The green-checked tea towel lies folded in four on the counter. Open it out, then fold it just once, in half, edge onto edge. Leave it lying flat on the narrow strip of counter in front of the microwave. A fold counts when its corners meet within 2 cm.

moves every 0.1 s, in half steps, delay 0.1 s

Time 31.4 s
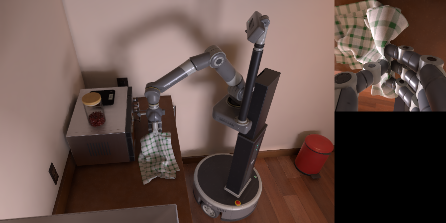C540 R475780528500599483489517598001t500485675i530499676m500509679r470499675e562674567

R499522533509500500500
R499526533506500501500
R498528535506500501500
R498528535508500502500
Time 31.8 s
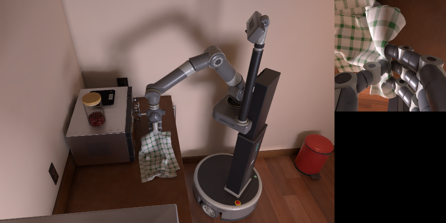C540 R475785536500599488489511599001t500485675i530499676m500509679r470499675e561674567

R497530532509500500500
R498532530509500500500
R496530529508500502500
R498528526508500502500
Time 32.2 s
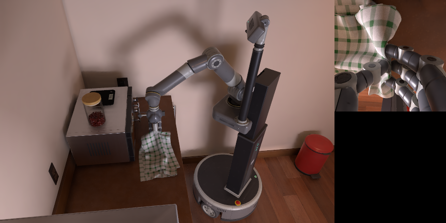C540 R474792543500600495489505599001t500485675i530499676m500509679r470499675e559676566

R500526522506500501500
R501522521504500500500
R501514516
R502506510502500501500
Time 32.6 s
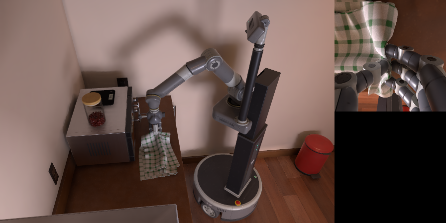C540 R474798548499600499489501599001t500485675i530499676m500509679r470499675e558677566

R500502504
hold
hold
hold
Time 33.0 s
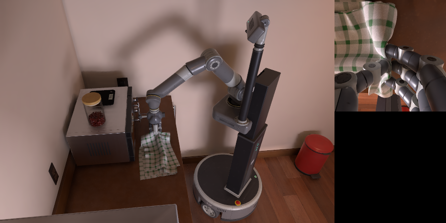C540 R474798549499600499489501599001t500485675i530499676m500509679r470499675e557678566

R502500501
R501502503
R500506504
R499508506
R498508508
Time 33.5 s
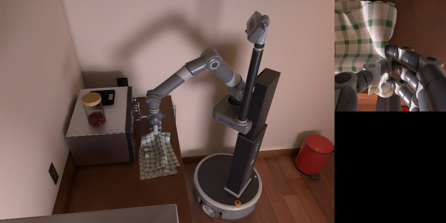C540 R474799549499600499489500599001t500485675i530499676m500509679r470499675e557678566

R500508509
R501510507
R501510507
R501508507
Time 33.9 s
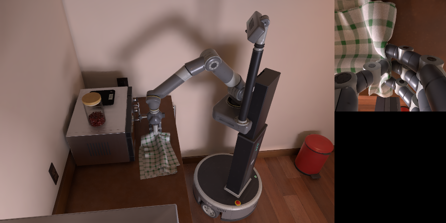C540 R473801551499600499489501599001t500485675i530499676m500509679r470499675e556678566

R501508507
R501508507
R501508507
R501508507
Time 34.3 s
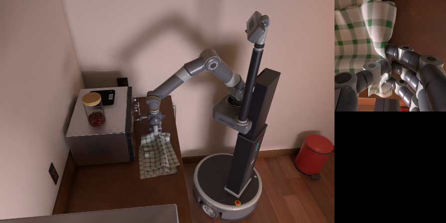C540 R474803553499600499489501599001t500485675i530499676m500509679r470499675e556679566

R500508509
R500508509
R501508507
R501506507
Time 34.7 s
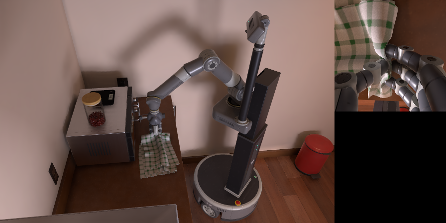C540 R473805554499600499489501599001t500485675i530499676m500509679r470499675e555679567

R499506506
R499508506e500504491
R501508507
R501508507502502501500
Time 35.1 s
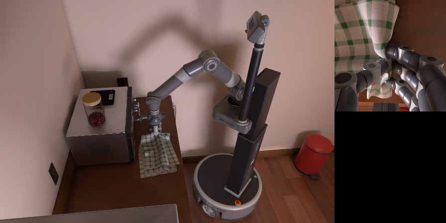C540 R473807556499600499489501599001t500485675i530499676m500509679r470499675e554680566

R501510507
R501510507
R501508507
R500508509
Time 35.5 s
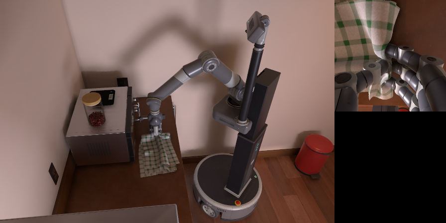C540 R473809557499600500489500599001t500485675i530499676m500509679r470499675e554681566

R500508509
R499508506
R500508504
hold
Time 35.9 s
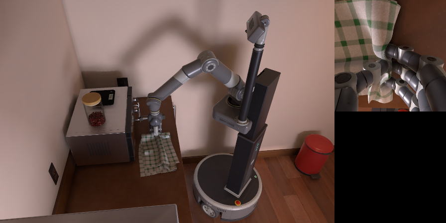C540 R473811559499600500489500599001t500485675i530499676m500509679r470499675e553681566

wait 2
R501502503t500508497m500490496
R500502504t500506498i500504501m500494497r500504501
R500500504t500495500i500517502m500507498r500516502
R502500505t500498501i500515502m500505499r500514502
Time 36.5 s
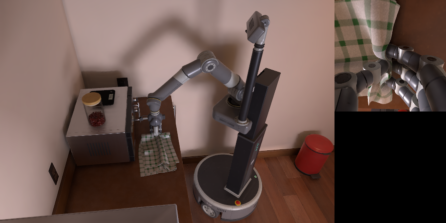C540 R473811559499600500489500599001t500485675i530500676m500509679r470500676e552681566

R502500505t500489501i500518501m500514499r500518501
R500500504t500495501i500508501m500507500r500508501
R497500505t500489501i500512501m500512501r500513501
R497500505t500496500i500505500m500504500r500505500
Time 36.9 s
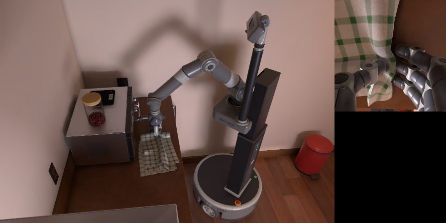C540 R474811560499600500489500599015t500480675i530516678m500518678r470516677e552681567

R500500504t500489500i500512500m500510500r500512500
R500498504t500497500i500504500m500502500r500503500
R500498504t500490500i500511500m500510500r500511500
R500500504t500484500i500516500m500516500r500516500
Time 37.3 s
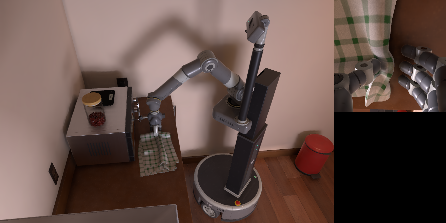C540 R473811561499600500489500599034t500470676i530528678m500528678r470528678e552681567

R501500503t500482500i500517500m500517500r500517500
Rt500487500
hold
hold
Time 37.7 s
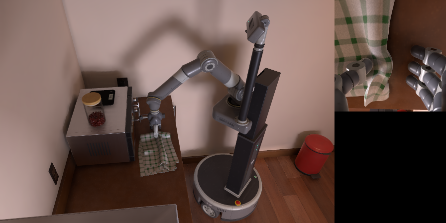C540 R473811562499600500489500599062t500457676i530542678m500542678r470542678e552681568

R500492500
R501482498m500501500
R500470496
R501462494498500499500
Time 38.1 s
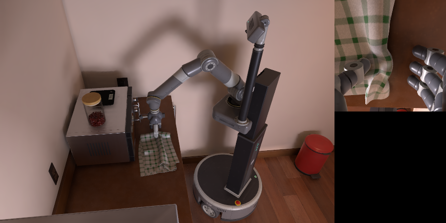C540 R473810562499600500489500599068t500453676i530545678m500545678r470545678e553680568

R502454492
R502450492
R505454491
R505460491500498500500
